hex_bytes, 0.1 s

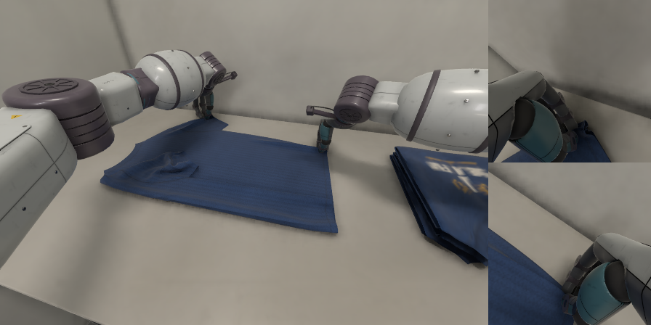R 274 407 565, 0 100 0, 26 0 97, 0, tips 23 52 149, 30 72 152, 6 73 152. L -171 407 810, 0 100 0, 64 0 -77, 0, tips 23 -52 148, 30 -72 152, 6 -74 152. Base. Head 0 40. Camera 1245, 0 64 77, 100 0 0

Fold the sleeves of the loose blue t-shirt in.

8007F57FF800800800FFF80680C7FC8008008008008008007FF807803800800800FFF8067E87FC7FA8127FD8008147FA800800800800800
